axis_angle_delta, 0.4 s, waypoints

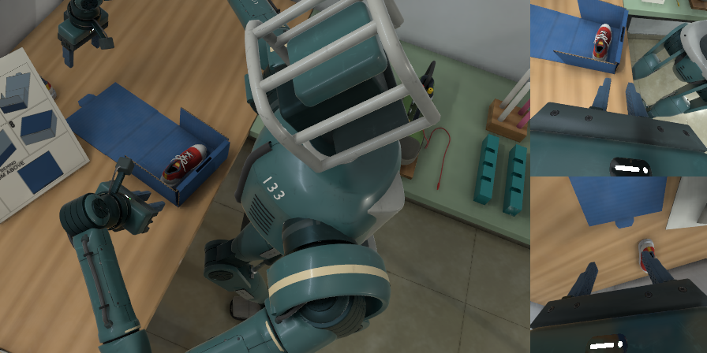R 496 -488 948, 20 -16 -97, 62 78 0, 79. L 323 -66 944, -47 -53 -71, -75 66 0, 28. Base. Camera 263 450 1838, -17 -53 -83, -99 10 13

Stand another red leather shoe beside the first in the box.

right position: 12.4 0.1 -7.3; rotation: -0.38 -0.52 0.76 5.1
left position: 0.0 0.0 0.0
base: 0.0 0.0 0.0
